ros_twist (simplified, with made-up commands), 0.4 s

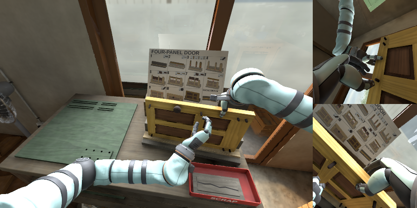R 557 -124 1095, -1 0 -100, 100 -1 -1, 16, tips 13 23 104, 21 52 105, 6 52 105. L 490 -49 1086, 100 -1 0, 0 64 -77, 23, tips 13 -22 105, 20 -57 106, 5 -57 105. Base. Head 14 36. Camera 107 20 1461, 75 20 -62, 25 -97 -1

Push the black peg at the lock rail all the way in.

right_twist: {linear: {x: 0.000, y: 0.000, z: 0.000}, angular: {x: 0.00, y: 0.00, z: 0.00}}
right_gripper: {position: 0.001}
right_thumb: {thumb_x: 0.000, thumb_y: 0.000, thumb_z: 0.000}
right_index: {index_x: 0.000, index_y: 0.000, index_z: 0.000}
right_middle: {middle_x: 0.000, middle_y: 0.000, middle_z: 0.000}
left_twist: {linear: {x: 0.053, y: -0.003, z: -0.001}, angular: {x: 0.00, y: 0.00, z: 0.00}}
left_gripper: {position: 0.023}
left_thumb: {thumb_x: 0.000, thumb_y: 0.000, thumb_z: 0.000}
left_index: {index_x: 0.000, index_y: 0.000, index_z: 0.000}
left_middle: {middle_x: 0.000, middle_y: 0.000, middle_z: 0.000}
cmd_vel: {linear: {x: 0.000, y: 0.000}, angular: {z: 0.000}}
head: {pan: 0.00, tilt: 0.00}
